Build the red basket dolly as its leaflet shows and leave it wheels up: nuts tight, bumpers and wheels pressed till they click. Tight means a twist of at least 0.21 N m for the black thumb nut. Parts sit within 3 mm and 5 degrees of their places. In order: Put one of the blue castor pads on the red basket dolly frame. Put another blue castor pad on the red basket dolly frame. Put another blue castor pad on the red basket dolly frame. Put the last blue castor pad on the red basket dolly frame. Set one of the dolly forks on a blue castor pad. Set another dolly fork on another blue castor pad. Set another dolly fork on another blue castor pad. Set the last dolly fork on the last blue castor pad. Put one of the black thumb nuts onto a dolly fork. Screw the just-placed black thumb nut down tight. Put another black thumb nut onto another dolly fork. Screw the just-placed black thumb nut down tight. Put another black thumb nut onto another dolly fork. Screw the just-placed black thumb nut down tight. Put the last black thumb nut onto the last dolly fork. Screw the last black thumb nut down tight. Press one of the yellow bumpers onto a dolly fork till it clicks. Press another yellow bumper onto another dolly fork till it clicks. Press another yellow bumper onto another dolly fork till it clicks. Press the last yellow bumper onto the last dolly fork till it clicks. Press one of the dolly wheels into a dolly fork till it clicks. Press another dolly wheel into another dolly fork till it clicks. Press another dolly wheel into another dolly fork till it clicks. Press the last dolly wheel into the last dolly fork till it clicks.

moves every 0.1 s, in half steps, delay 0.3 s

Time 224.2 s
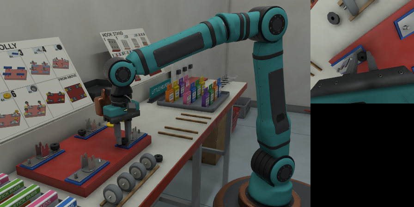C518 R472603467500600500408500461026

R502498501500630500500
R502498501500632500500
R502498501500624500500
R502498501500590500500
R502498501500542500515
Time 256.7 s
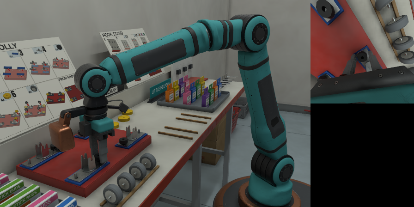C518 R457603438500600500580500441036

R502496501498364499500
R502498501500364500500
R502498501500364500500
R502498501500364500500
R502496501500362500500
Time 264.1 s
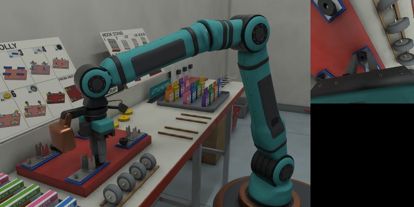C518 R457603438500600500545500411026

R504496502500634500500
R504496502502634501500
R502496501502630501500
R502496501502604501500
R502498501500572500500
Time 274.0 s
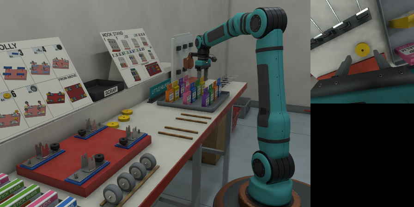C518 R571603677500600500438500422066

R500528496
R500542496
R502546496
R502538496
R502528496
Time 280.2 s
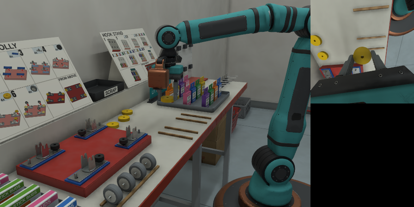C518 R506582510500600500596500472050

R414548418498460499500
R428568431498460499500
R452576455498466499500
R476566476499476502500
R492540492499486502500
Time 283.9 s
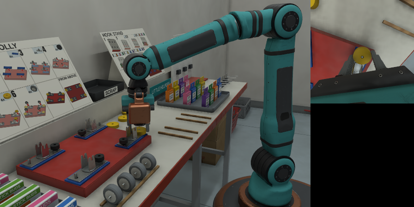C518 R483603489500600500599500511062

R502472501501498503500
R504446502503494503500
R501412507504486506500
R498392519506476507500
R491388544508468508500
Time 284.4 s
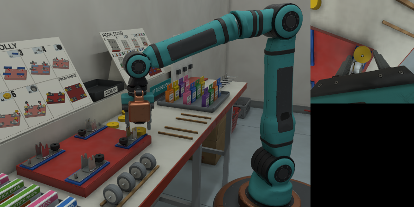C518 R483597489499600501599501513062

R486400572511464509504
R478430600511464509500
R474458618512464507500
R472486628512466507500
R473504632512470507500
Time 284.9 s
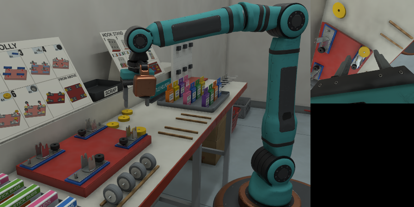C518 R480577502492600506593506537066

R473516632512472507500
R473520632512474507500
R473522630513474506500
R473524630513474506500
R473524630514474504500
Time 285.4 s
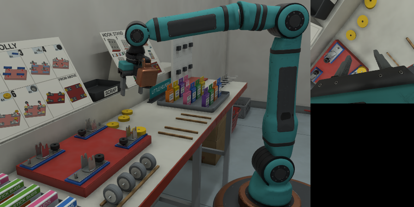C518 R473579530485598511582506558066

R473526630514476504500
R474524628512476503500
R475524622511476505500
R479518602509480504500
R486514577509486504500
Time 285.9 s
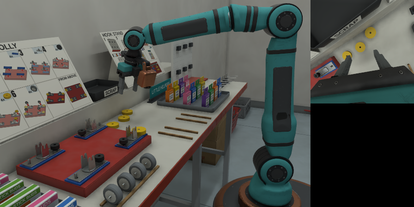C518 R468584555480597515570503571066

R493506545
R498502519
hold
hold
hold
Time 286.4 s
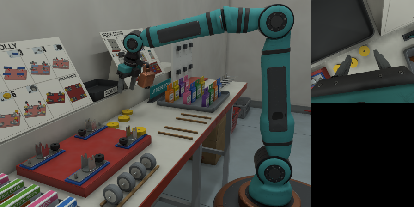C518 R464587570477596518562501578066

R502518501
R502536501
R502558501
R502566501
R502570501
R502570501
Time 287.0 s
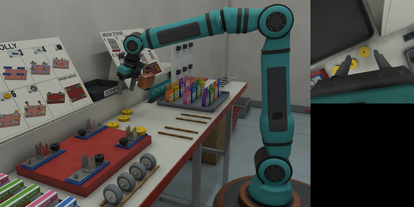C518 R464591570477596518563501578066

R502568501501500498500
R503564499
R503552499
R503536499
R502518501
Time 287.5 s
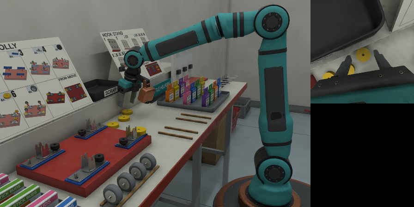C518 R464608571477596518563500578066

hold
hold
R503498499500500500471
hold
hold
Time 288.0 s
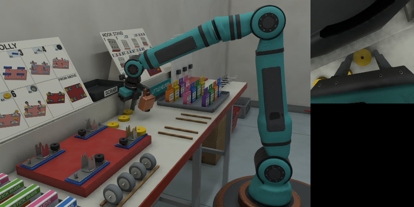C518 R464613571478596518563500578066

hold
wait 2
R503472499500504500500
R504444491500512500500
R510418463498524499500
R515416430498534499500
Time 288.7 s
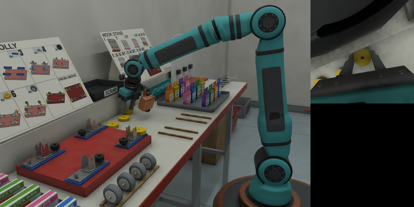C518 R464612570478596518563500578049

R521432398498538499500
R523456379498538499500
R519476368498536499500
R507484365498536499500
R486486367498536499500
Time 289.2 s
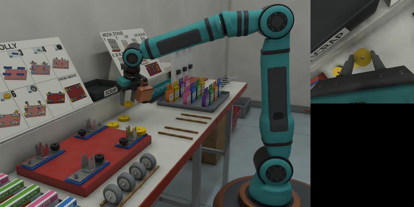C518 R468597552484596523581500559048

R464488373498536499500
R438490383500536500500
R418492394500536500500
R403492407502536501500
R402498420502534501500
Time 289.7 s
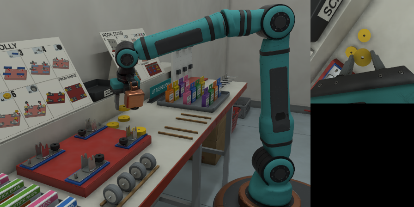C518 R463594527490596526593500537048

R425512441502528501500
R453526464502522501500
R480524485501514503500
hold
hold
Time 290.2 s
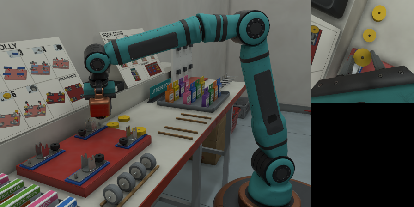C518 R444597511497595530599499513048

hold
hold
R502500501
R502502501
R503510499
R503518499
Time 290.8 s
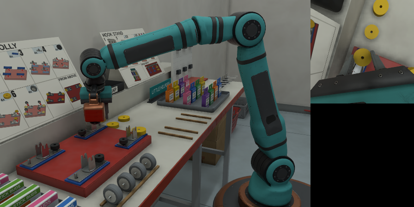C518 R444598510497595530599500511048

R502522501
R502522501
R502520501
R502518501
R502512501
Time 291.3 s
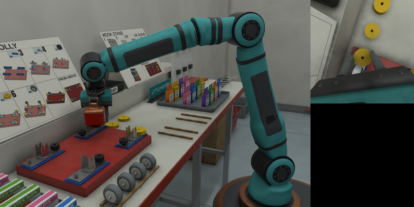C518 R444602510497595530599500511048

hold
R500512500500500500500
hold
hold
R502502501
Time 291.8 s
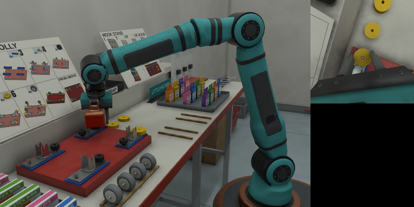C518 R444603510497595530599500512047

R502494501
R502492501
hold
hold
R502492501499500502515
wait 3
R502494501
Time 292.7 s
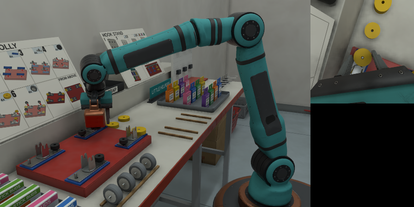C518 R444602510496595530599500512062

R502474501
R505450504498498499500
R512422518496492498500
R522408540493488497500
R535420570493484497500
R545444592492484499504
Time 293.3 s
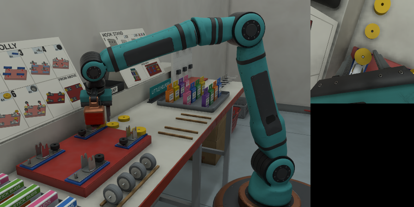C518 R444596511496596529599500513062

R554474607492484499500
R556494612492486499500
R557516610493486497500
R554532607495486498500
R547556591495484498500
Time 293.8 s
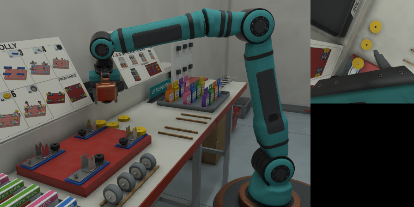C518 R453585530495597522597499525066

R540572574494484499500
R526574546494488499500
R514562523496492500500
R507536510
R504516502500498500500
